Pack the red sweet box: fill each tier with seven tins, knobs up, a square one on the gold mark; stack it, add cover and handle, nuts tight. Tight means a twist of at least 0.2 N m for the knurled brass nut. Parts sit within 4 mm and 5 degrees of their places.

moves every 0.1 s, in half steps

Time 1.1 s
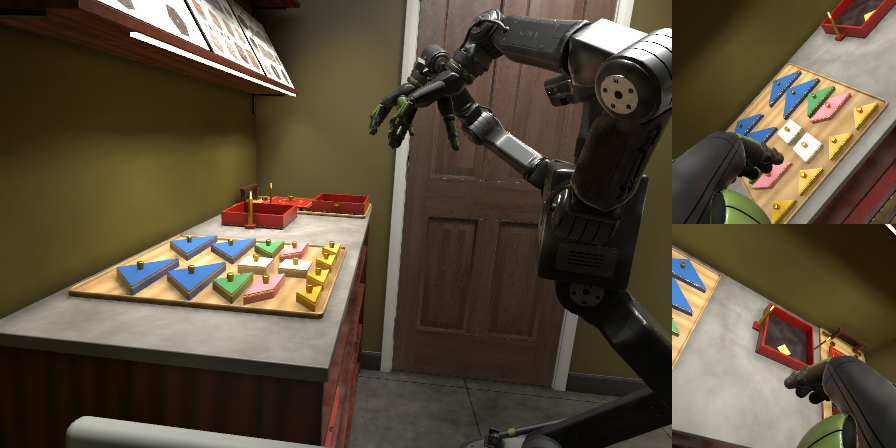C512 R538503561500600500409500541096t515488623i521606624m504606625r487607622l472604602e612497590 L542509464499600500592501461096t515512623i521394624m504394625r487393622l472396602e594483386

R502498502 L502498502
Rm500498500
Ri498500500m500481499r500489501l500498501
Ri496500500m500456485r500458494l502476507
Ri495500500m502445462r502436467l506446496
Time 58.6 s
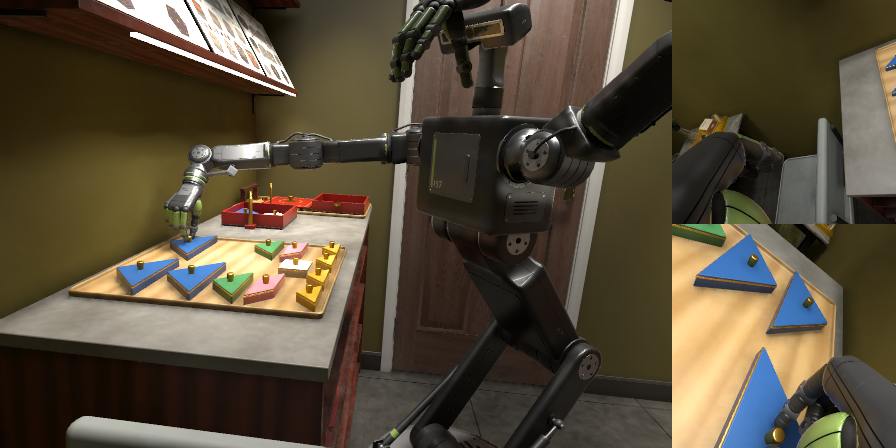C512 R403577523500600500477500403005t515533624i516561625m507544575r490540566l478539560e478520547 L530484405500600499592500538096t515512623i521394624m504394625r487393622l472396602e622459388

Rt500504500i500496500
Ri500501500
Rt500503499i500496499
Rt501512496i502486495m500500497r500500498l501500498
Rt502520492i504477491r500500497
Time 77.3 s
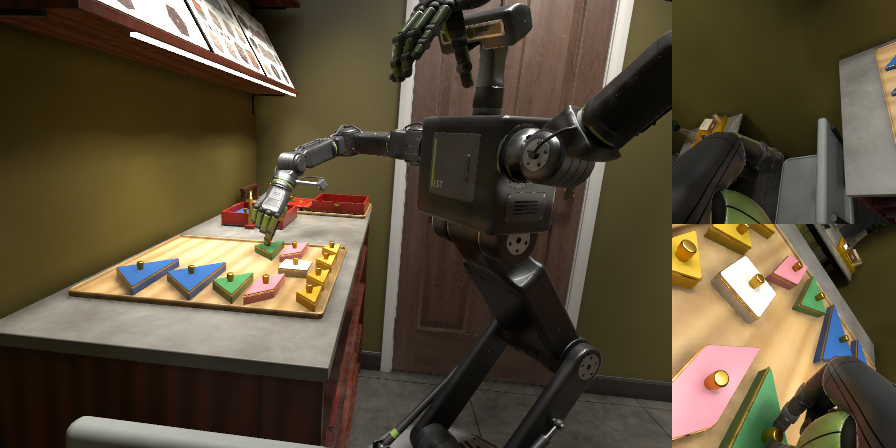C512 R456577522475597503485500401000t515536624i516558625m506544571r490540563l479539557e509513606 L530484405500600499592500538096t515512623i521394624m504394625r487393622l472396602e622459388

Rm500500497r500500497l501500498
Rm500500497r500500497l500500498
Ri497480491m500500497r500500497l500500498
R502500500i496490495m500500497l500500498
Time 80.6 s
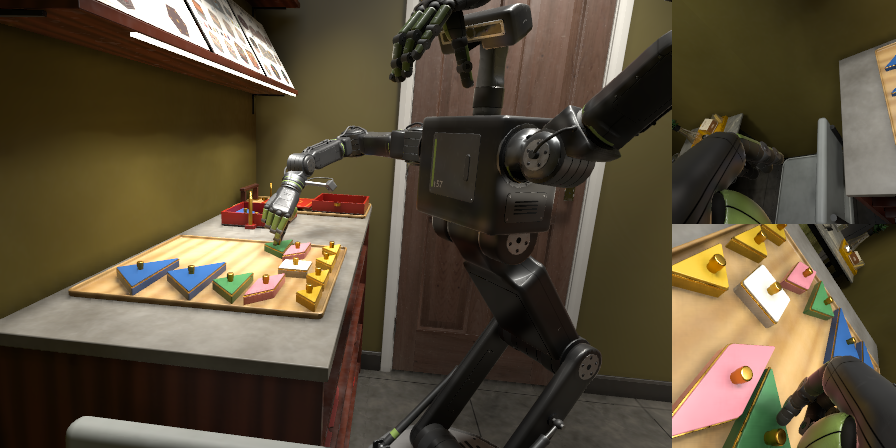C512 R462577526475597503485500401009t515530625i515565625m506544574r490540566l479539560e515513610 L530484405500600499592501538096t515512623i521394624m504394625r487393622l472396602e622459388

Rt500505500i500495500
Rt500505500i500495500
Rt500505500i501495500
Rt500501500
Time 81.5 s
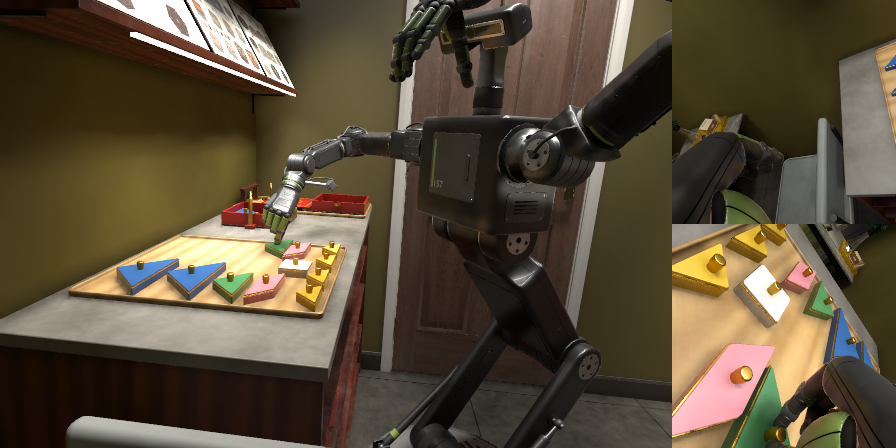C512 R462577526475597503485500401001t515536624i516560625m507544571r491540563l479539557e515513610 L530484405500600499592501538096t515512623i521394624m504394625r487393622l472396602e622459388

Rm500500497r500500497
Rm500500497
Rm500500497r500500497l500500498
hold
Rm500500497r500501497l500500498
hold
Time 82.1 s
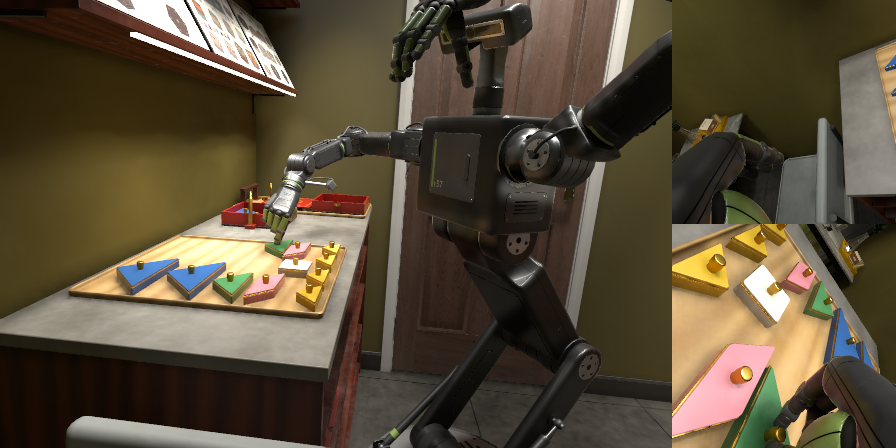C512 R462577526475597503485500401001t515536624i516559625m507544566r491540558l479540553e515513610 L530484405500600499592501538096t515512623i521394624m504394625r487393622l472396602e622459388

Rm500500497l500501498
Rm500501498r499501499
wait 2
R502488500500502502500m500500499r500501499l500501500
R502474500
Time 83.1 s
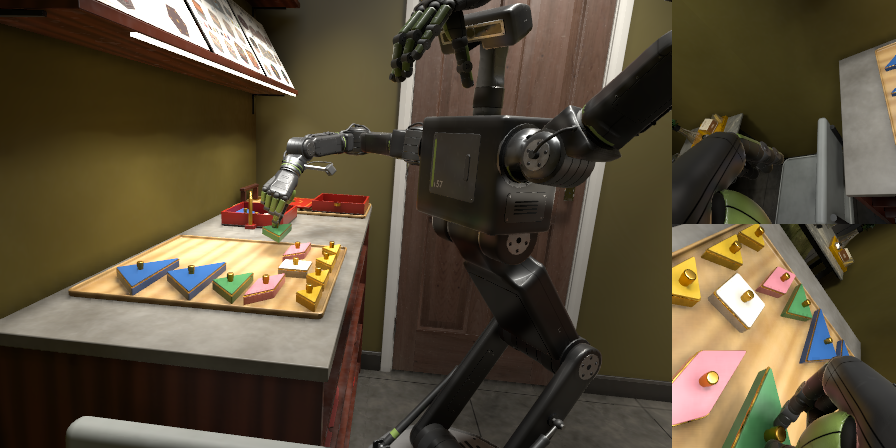C512 R460564528474596505481500402001t515536624i516560625m507545563r490542556l478542551e517512611 L530484405500600499592501538096t515512623i521394624m504394625r487393622l472396602e622459388

R449432532500524500500
R440434539500528500500
R437436546500530500500
R439436546500530500500
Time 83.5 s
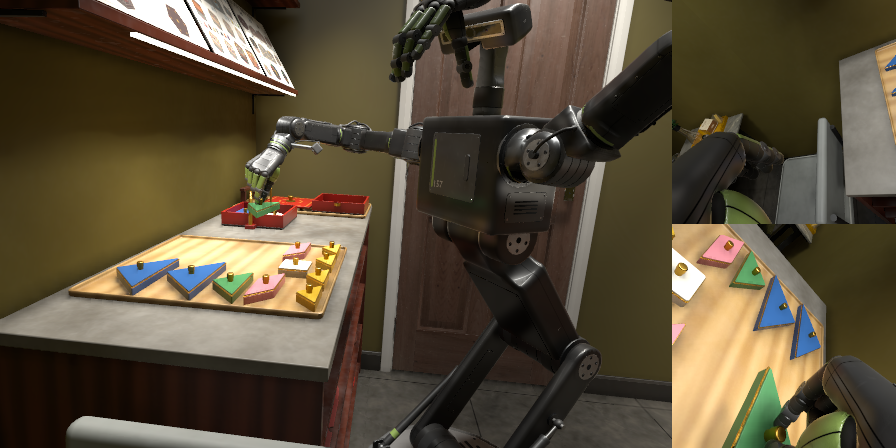C512 R447551537476597510461499408001t515536624i516560625m507545563r490542556l478542551e516510610 L530484405500600499592501538096t515512623i521394624m504394625r487393622l472396602e622459388

R442438547500532502500
R442442549502534502500
R446458551502534500500
R452476549500534500500
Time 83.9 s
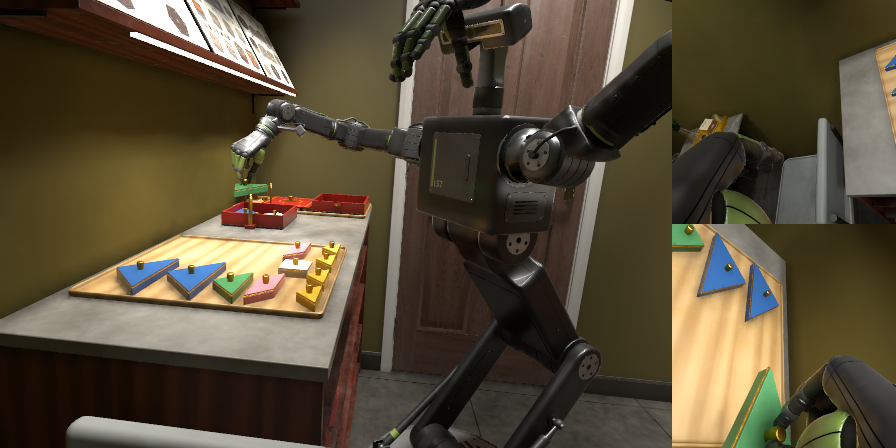C512 R434541548479597516439500421001t515536624i516560625m507545563r490542556l478542551e513509609 L530484405500600499592501538096t515512623i521394624m504394625r487393622l472396602e622459388

R456490551500534502500e497490496
R460496550500532502500
R464496549500532502500
R469498551500534500500
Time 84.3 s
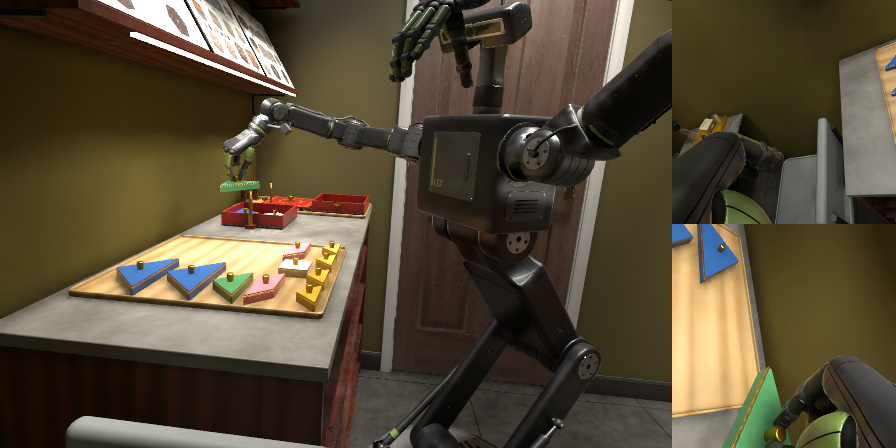C512 R426540559483597520422499438001t515536624i516560625m507545563r490542556l478542551e512507608 L530484405500600499592500538096t515512623i521394624m504394625r487393622l472396602e622458387

R473496552500534500500
R477496553502534502500
R479496553502534502500
R483496552500532500500
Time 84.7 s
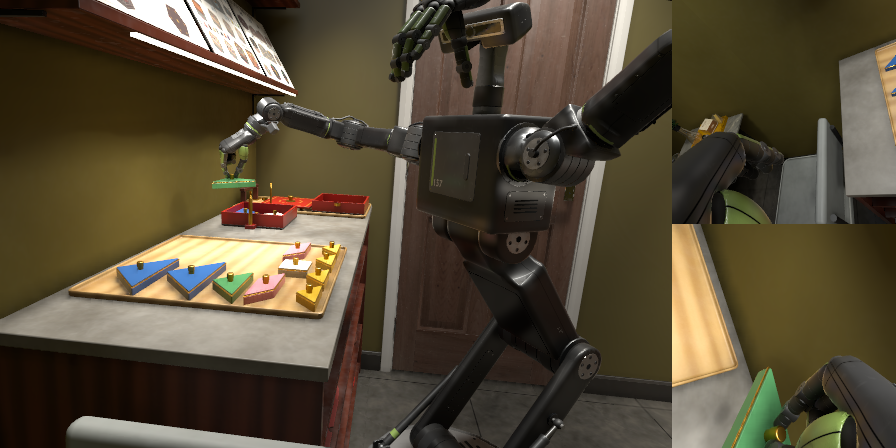C512 R421540570488596523410499457001t515536624i516560625m507545563r490542556l478542551e512507608 L530484405500600499592501538096t515512623i521394624m504394625r487393622l472396602e622458387

R489496553500532500500
R494498554500534502500
R498498553500534502500
R500496553500534500500
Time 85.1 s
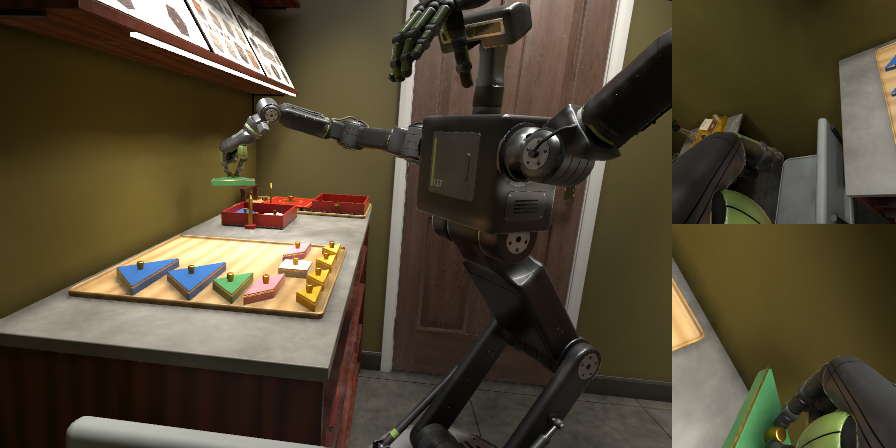C512 R419540583495597525401499484001t515536624i516560625m507545563r490542556l478542551e512508608 L530484405500600499592501538096t515512623i521394624m504394625r487393622l472396602e622458387

R504496554502534500500
R508496553502534500500
R512496555500532500500
R516496554500532500500
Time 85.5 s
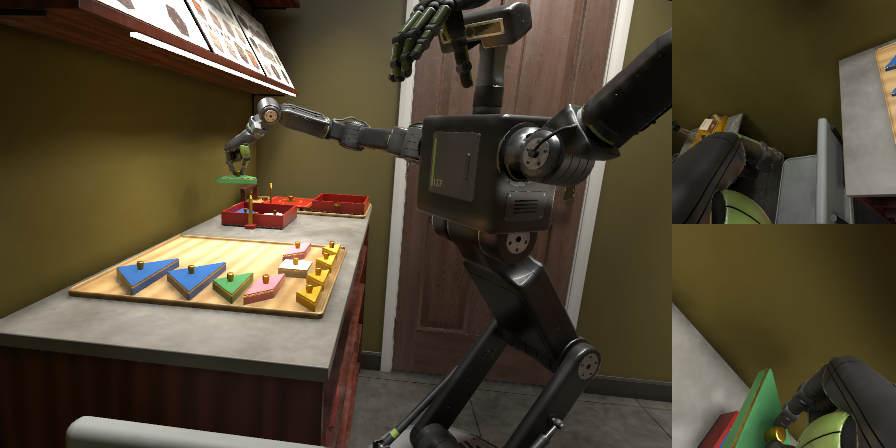C512 R421540595501597526400499509001t515536624i516560625m507545563r490542556l478542551e514508609 L530484405500600499592500538096t515512623i521394624m504394625r487393622l472396602e622458387

R520498555500534500500
R524498555500534500500
R529496556502534500500
R533496555502534500500
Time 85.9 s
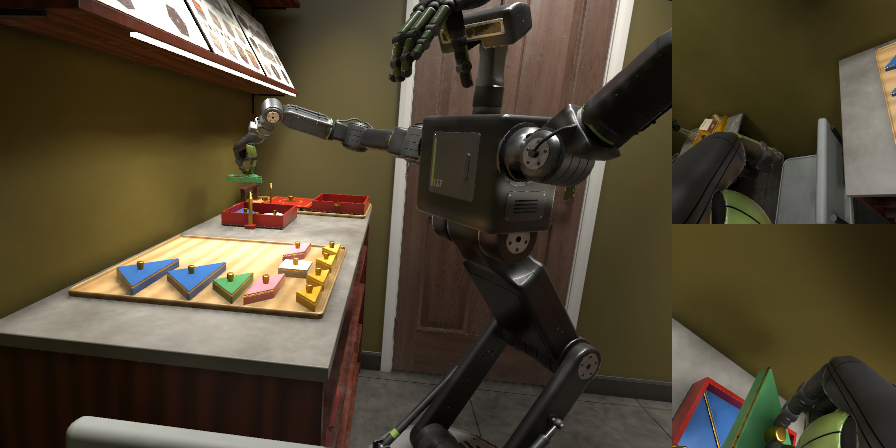C512 R426540608508597525406499534001t515536624i516560625m507545563r490542556l478542551e517509611 L530484405500600499592500538096t515512623i521394624m504394625r487393622l472396602e622458387

R536496554500532500500
R541496556500532500500
R547496558502534500500
R551498558500534500500
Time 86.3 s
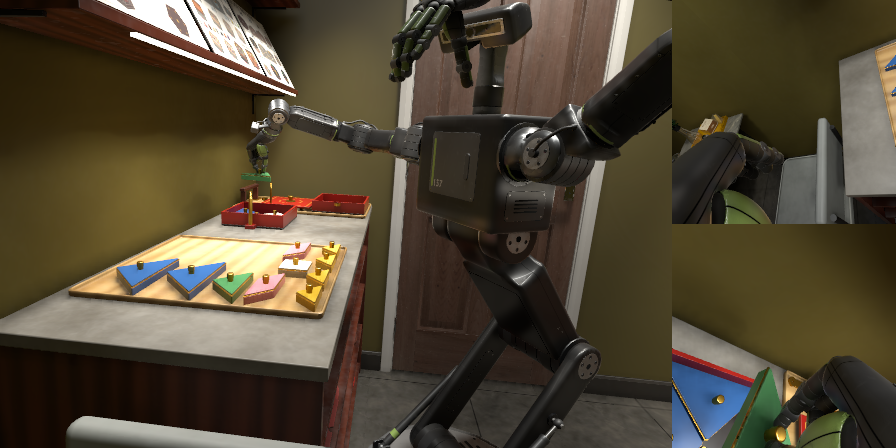C512 R435540620514597522417499556001t515536624i516560625m507545563r490542556l478542551e521510614 L530484405500600499592501538096t515512623i521394624m504394625r487393622l472396602e622458387

R553508555500532500500
R555524555500532500500e535518516
R552546551502530500500e537522515
R549564546502526498500e537520514 Le498502502
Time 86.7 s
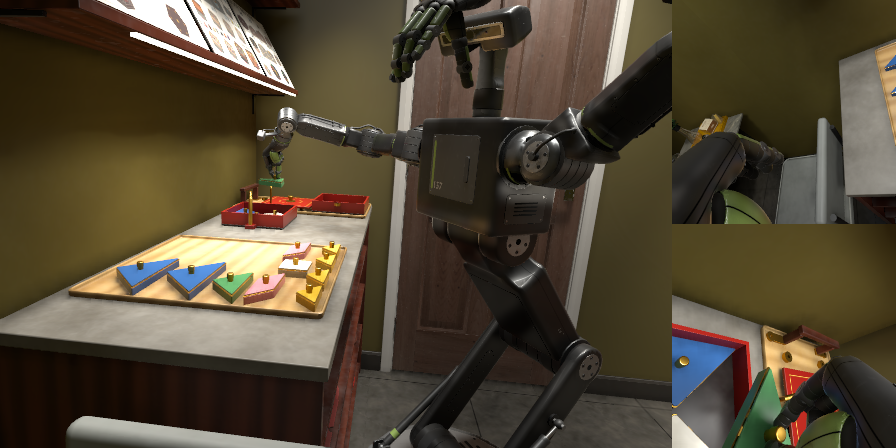C512 R445546631518597518430499572001t515536624i516560625m507545563r490542556l478542551e529514617 L530484405500600499592501538096t515512623i521394624m504394625r487393622l472396602e622459388

R541564537500520500500e534514510
R534558528500516500500e530510509
R526550520500512500500
R519540513500510500500
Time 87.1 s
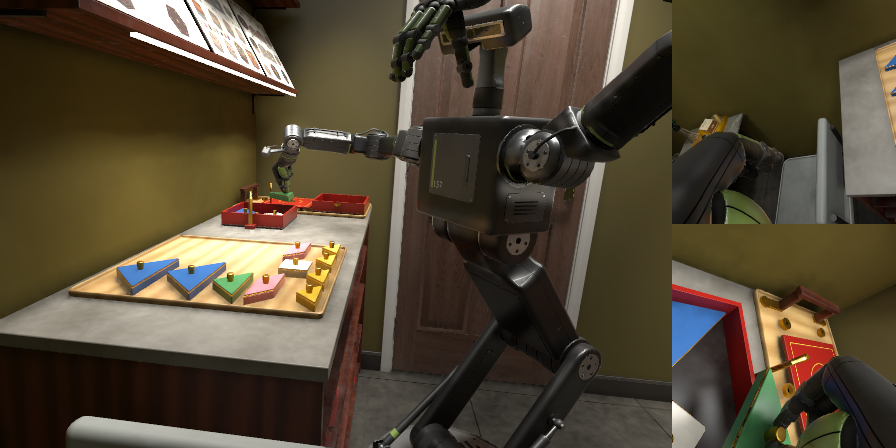C512 R453560638520597516441499581001t515536624i516560625m507545563r490542556l478542551e535516619 L530484405500600499592501538096t515512623i521394624m504394625r487393622l472396602e622459388

R511526506
R507514503
R502506500
hold
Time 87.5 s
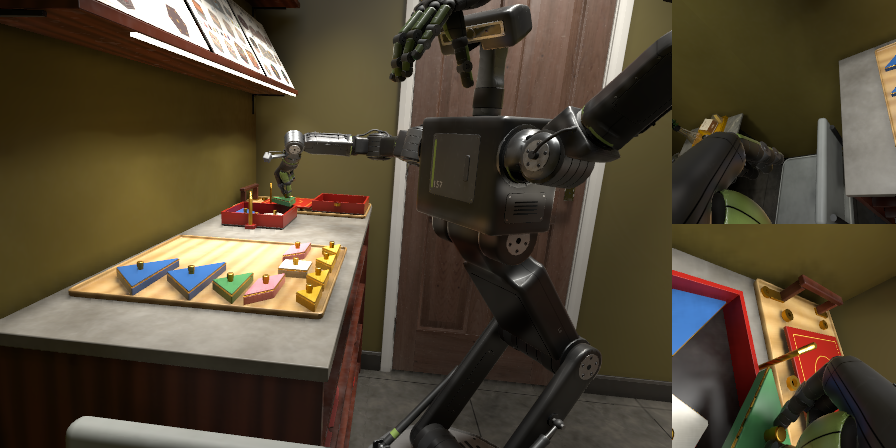C512 R455564639520597515442499581001t515536624i516560625m507545563r490542556l478542551e537516619 L530484405500600499592501538096t515512623i521394624m504394625r487393622l472396602e622459388

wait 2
R502496498
hold
R500498498500502502500
R498502498499502504500
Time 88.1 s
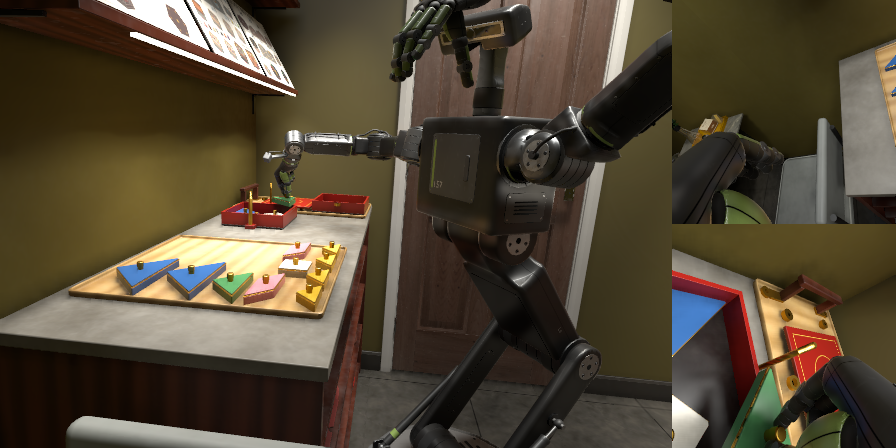C512 R455564639520597515443499582001t515536624i516560625m507545563r490542556l478542551e537516619 L530484405500600499592501538096t515512623i521394624m504394625r487393622l472396602e622459388

R498506498499500504500
R500508498499500504500
R499510496499500504500
R500510498501500504500
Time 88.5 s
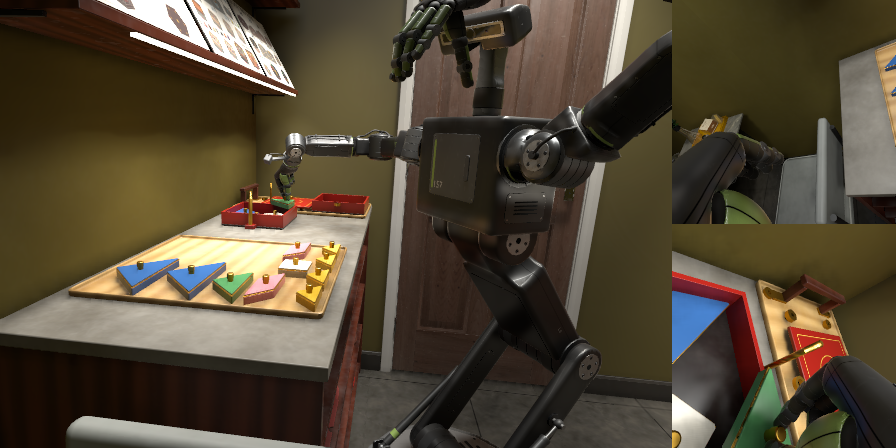C512 R454567639516598514443498582001t515536624i516560625m507545563r490542556l478542551e538516620 L530484405500600499592501538096t515512623i521394624m504394625r487393622l472396602e622459388

R500508498t501511496i502487495r500501499
R502508498
R502508498
R502508500
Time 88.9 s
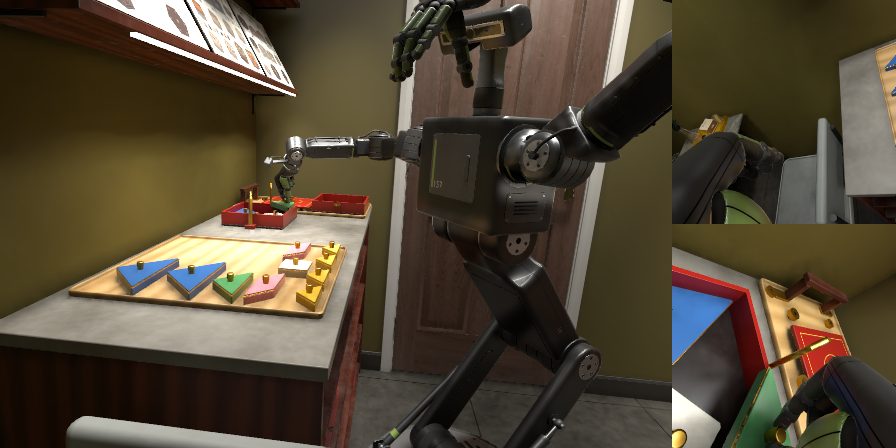C512 R454569639516598515443497582001t515535624i516559625m507545563r490543556l478542551e538516620 L530484405500600499592501538096t515512623i521394624m504394625r487393622l472396602e622459388

R500508500
R500508498
R500508498
R500508498
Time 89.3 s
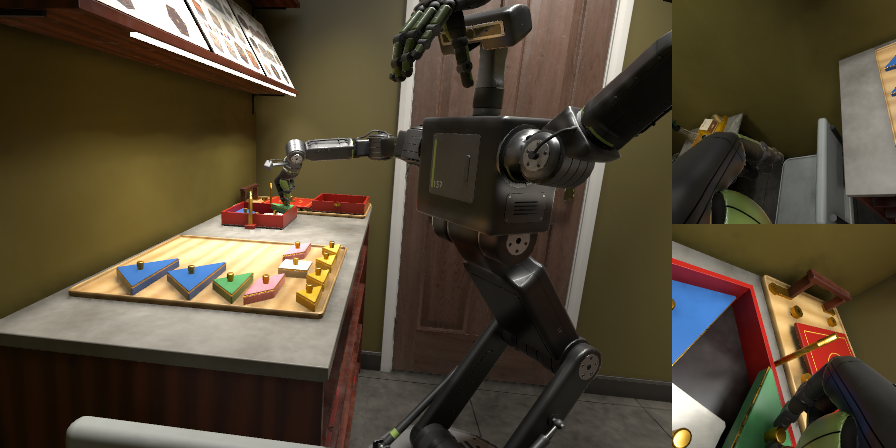C512 R454571639516598515443497582001t515535624i516558625m507545563r490543556l478542551e538516620 L530484405500600499592501538096t515512623i521394624m504394625r487393622l472396602e622459388

R502510498
R502510498
R500508498
R500508498
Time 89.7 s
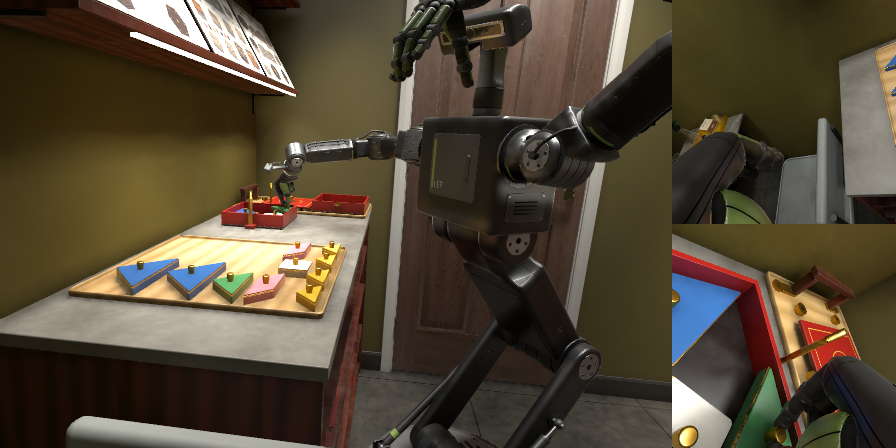C512 R454574639516598515443497582001t515535624i516558625m507545563r490543556l478542551e537516620 L530484405500600499592501538096t515512623i521394624m504394625r487393622l472396602e622459388

R500508498
R500506498
R499504496
hold
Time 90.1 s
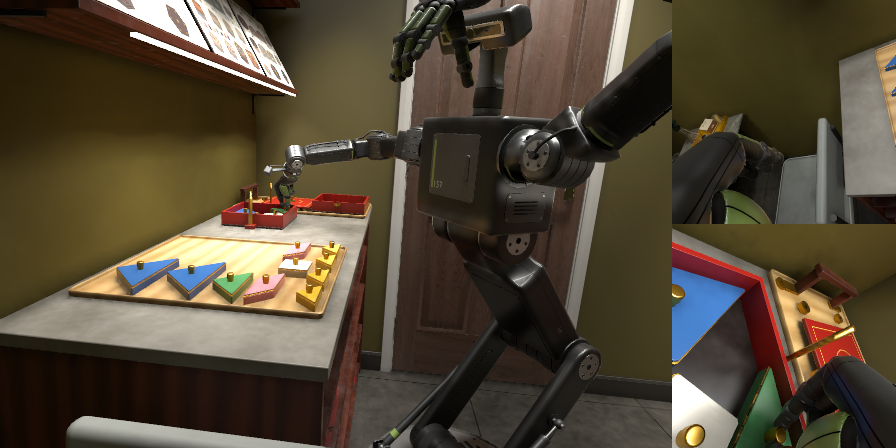C512 R454576639516598515443497582001t515535624i516558625m507545563r490543556l478542551e537516619 L530484405500600499592501538096t515512623i521394624m504394625r487393622l472396602e622459388

R502500498
hold
R500500500
R500500498
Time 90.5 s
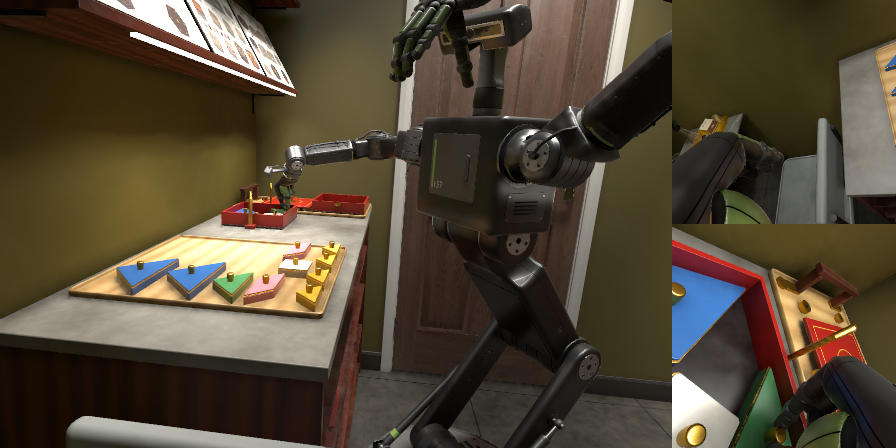C512 R454576639516598515443497582001t515535624i516558625m507545563r490543556l478542551e537516619 L530484405500600499592501538096t515512623i521394624m504394625r487393622l472396602e622459388

R500502498
hold
R502500498
R500498498
hold
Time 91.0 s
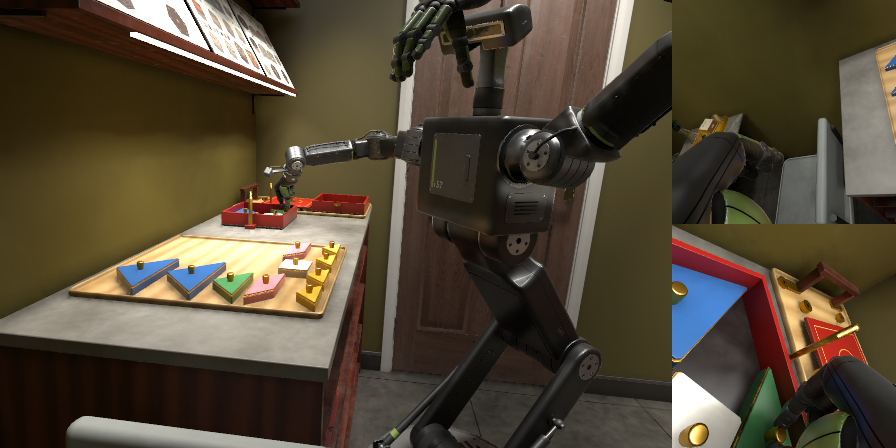C512 R454577639516598515443497582001t515536624i516559625m507545563r490543556l478542551e537516619 L530484405500600499592501538096t515512623i521394624m504394625r487393622l472396602e622459388

hold
hold
hold
hold
R502498498t501507498i501494498
Rt500501500i500499500
Rt500498500i500502500
Rt500497500i500502500
hold
hold
hold
Ri500499500
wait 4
R499498496
Rt500498500
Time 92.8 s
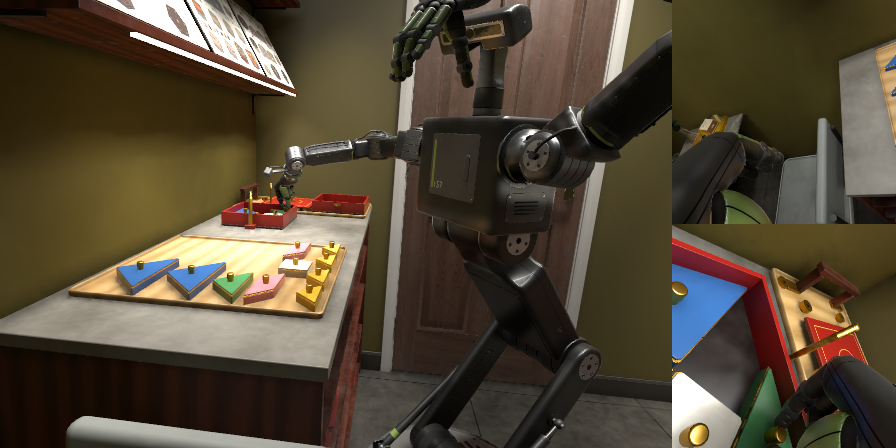C512 R454577639516598515443497582005t515533624i516561625m507545563r490543556l478542551e537516619 L530484406500600499592501538096t515512623i521394624m504394625r487393622l472396602e622459388

hold
hold
hold
R502486498498500498500t501494501i500504500m500500502r500499502l500499501
R499472496495498497500t501492501m500499507r500498506l500500503
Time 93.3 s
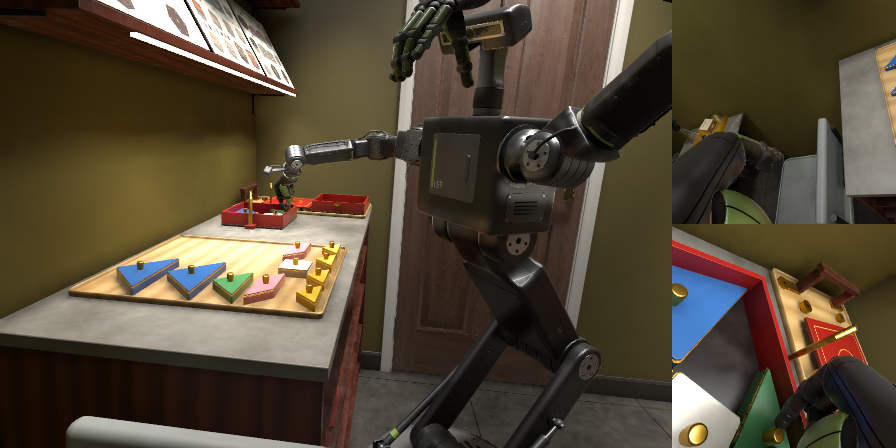C512 R454575639517598514442499582010t515529624i516563625m507545564r490542557l478541552e537516619 L530484405500600499592501538096t515512623i521394624m504394625r487393622l472396602e622459388

R496458491496496499500t500495500i499505500m500499505r500499505l500499504
R494448479498494500500t499499500m499499507r500499503l501498506
R490440459500486500500t500501500m499500505r500500502
R485438440500480500500t500501500m500500505r500500502l500499502
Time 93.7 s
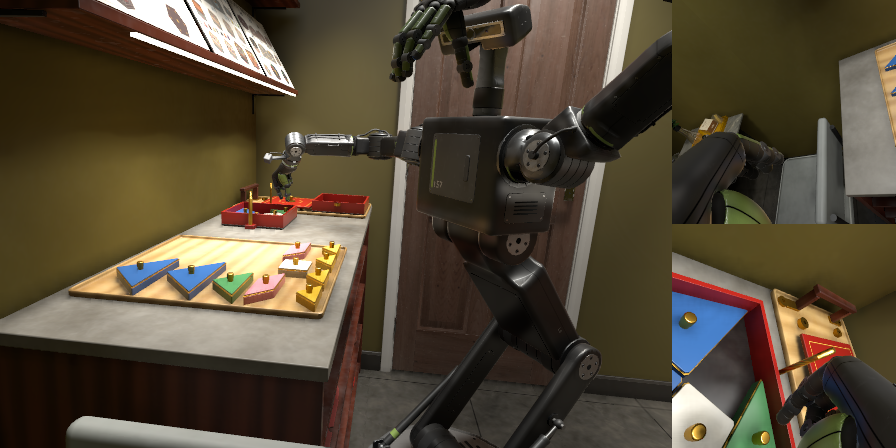C512 R453566634516598513438500578014t515526624i515567625m506543571r490541561l479540557e537516619 L530484405500600499592501538096t515512623i521394624m504394625r487393622l472396602e622459388

R483438428498476502500m500500502r500500502l500500502
R482440422498474502500m500500502r500500502
R482452414498470500500r500500502
R483466410498468500500r500500502
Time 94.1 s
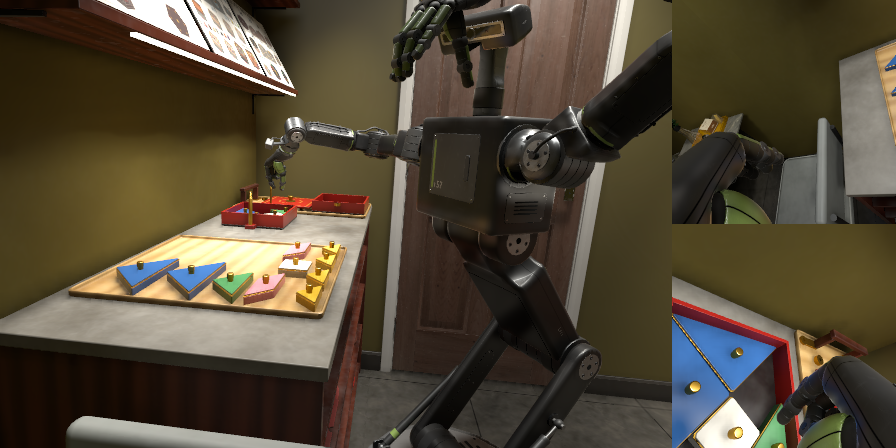C512 R448553615512598515422500562013t515527624i515567625m506543574r490541564l479539559e535515619 L530484405500600499592501538096t515512623i521394624m504394625r487393622l472396602e622459388

R485482405496466501500
R486492403496466501500r500499501
R490498404496464501500r500499501
R492498404496464503500
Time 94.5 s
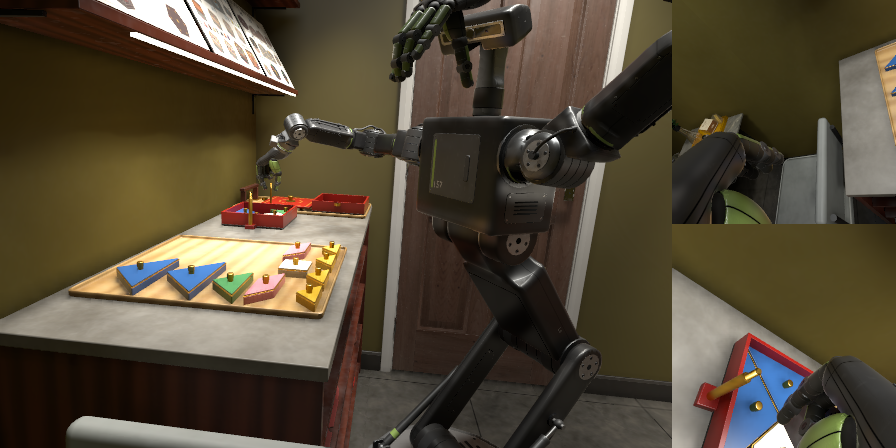C512 R445552595507599515408500540013t515527624i515567625m506543574r490540566l479540559e531514618 L530484405500600499592501538096t515512623i521394624m504394625r487393622l472396602e622459388

R497498405496466503500
R499498407496466501500
R501498408496464501500
R504498410496464501500
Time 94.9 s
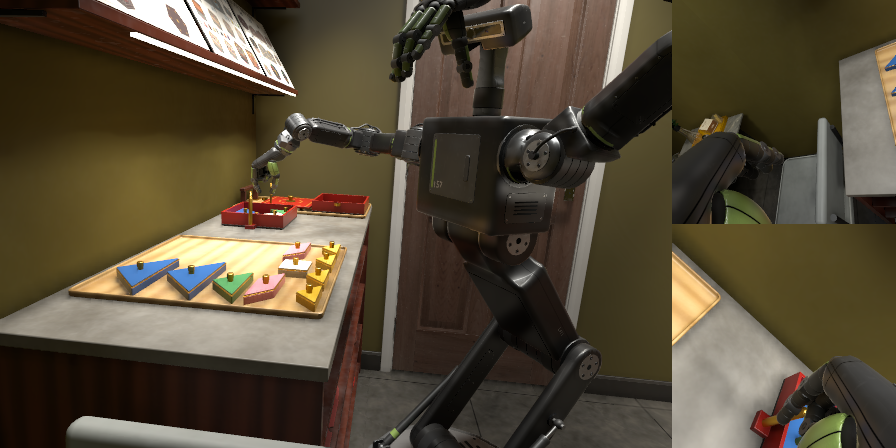C512 R445552575502599514401500514013t515527624i515567625m506543574r490540566l479540559e527513616 L530484405500600499592501538096t515512623i521394624m504394625r487393622l472396602e622459388

R508498409496464501500
R510500409496466499500
R512498410496466499500
R514496412496464501500
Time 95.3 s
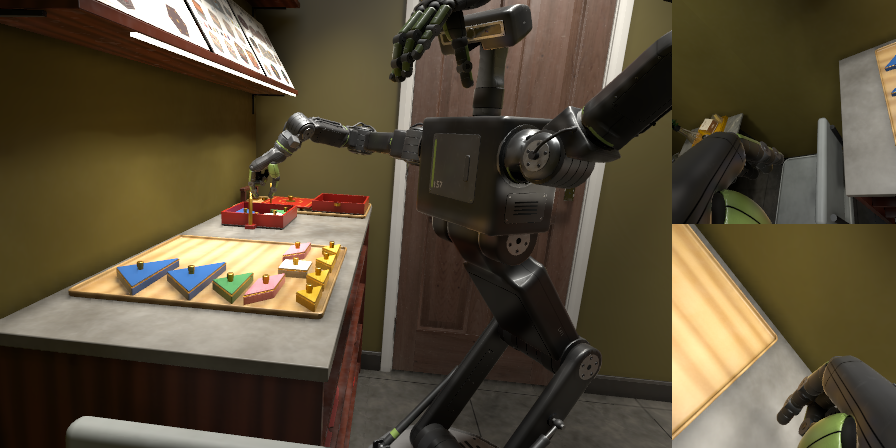C512 R447552555499599512401500488013t515527624i515567625m506543574r490540566l479540559e521512613 L530484405500600499592501538096t515512623i521394624m504394625r487393622l472396602e622459388

R519496413496464501500
R521498413496466499500e470486481 Le500500500
R523498412496466499500
R524498412496464499500
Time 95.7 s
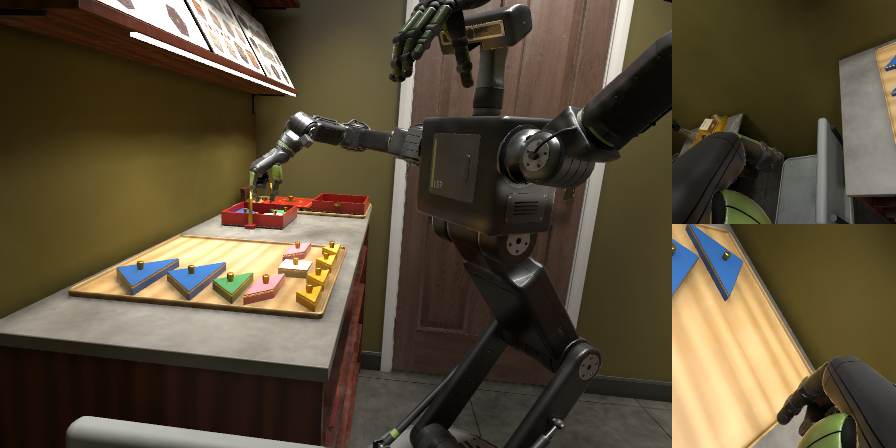C512 R451552536496600509407500463013t515527624i515567625m506543574r490540566l479540559e514509609 L530484405500600499592501538096t515512623i521394624m504394625r487393622l472396602e622459388

R531502413498464498500
R533500415498466498500
R535498414496466499500
R537498416496464499500
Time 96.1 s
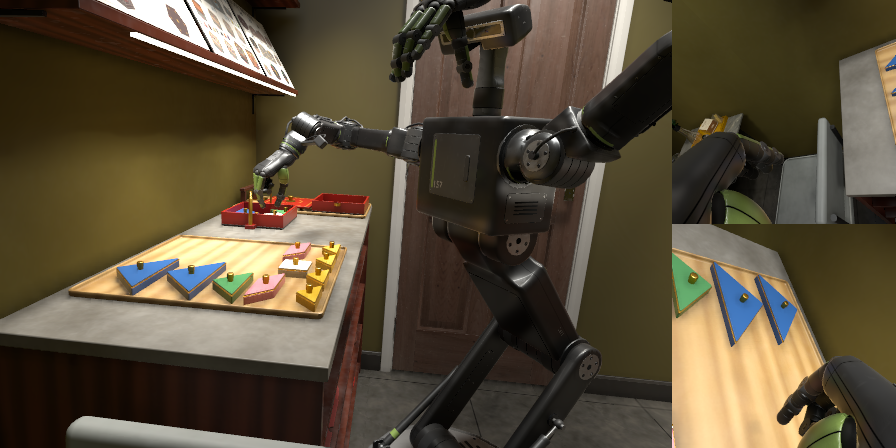C512 R458552517495600506420500440013t515527624i515567625m506543574r490540566l479540559e506508603 L530484405500600499592501538096t515512623i521394624m504394625r487393622l472396602e622459388

R542500417497464496500e463486466
R542500419497466496500e463484462
R544498419498466498500
R546498418498464498500
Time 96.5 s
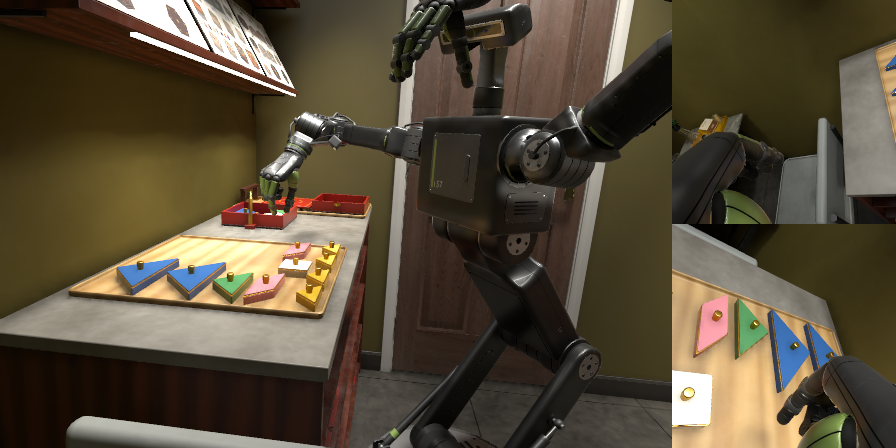C512 R466552502496600504436500423013t515527624i515567625m506543574r490540566l479540559e498505595 L530484405500600499592500538096t515512623i521394624m504394625r487393622l472396602e622459388

R550498420497464496500
R553498421497466496500
R555498421497466496500e463488442
R557502422497466496500e466490437
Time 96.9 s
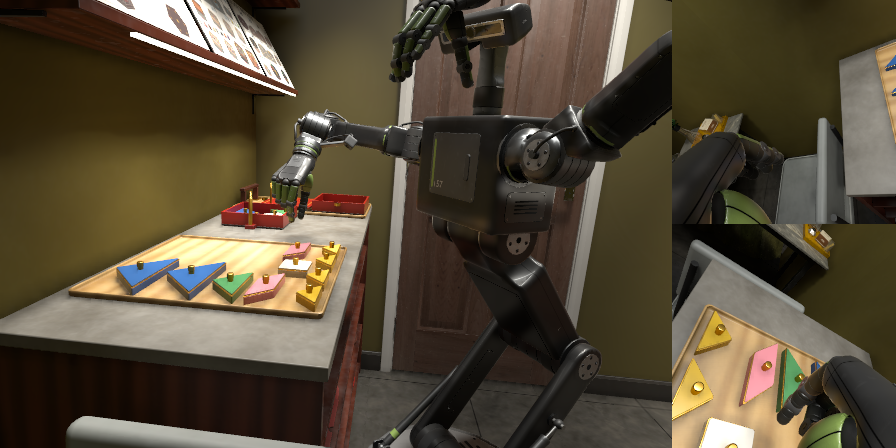C512 R479552482498600501462500408013t515527624i515567625m506543574r490540566l479540559e489503583 L530484405500600499592500538096t515512623i521394624m504394625r487393622l472396602e622459388

R554520427498468498500e468502439
R552544438498472498500e471518440
R542552452498478498500
R532554466498484498500
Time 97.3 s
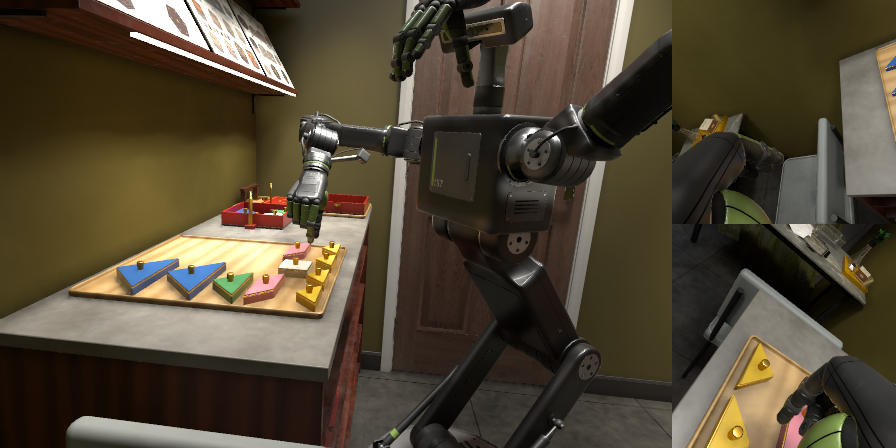C512 R489561469499600500480500402013t515527624i515567625m506543574r490540566l479540559e483505570 L530484405500600499592500538096t515512623i521394624m504394625r487393622l472396602e622458388

R522548478500488498500
R516536487500492498500
R511524494
R506512497498498500500
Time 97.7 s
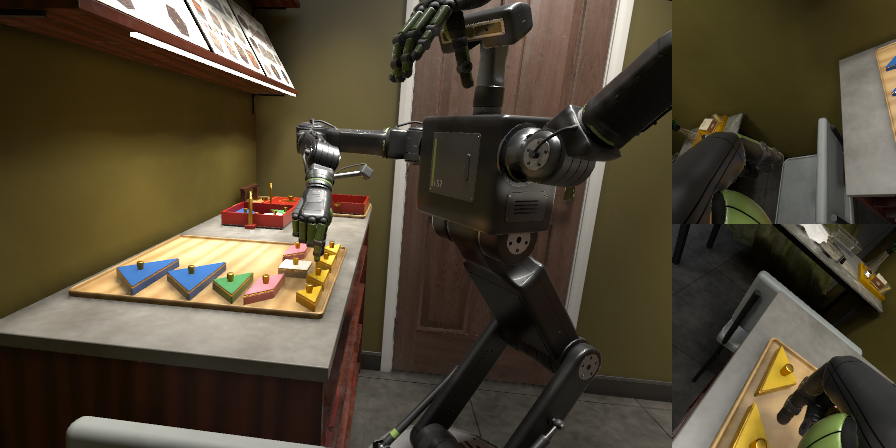C512 R492569466500600500485500401013t515527624i515567625m506543574r490540566l479540559e481510565 L530484405500600499592500538096t515512623i521394624m504394625r487393622l472396602e622459387

R502504500
R500500502
hold
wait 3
R501498504
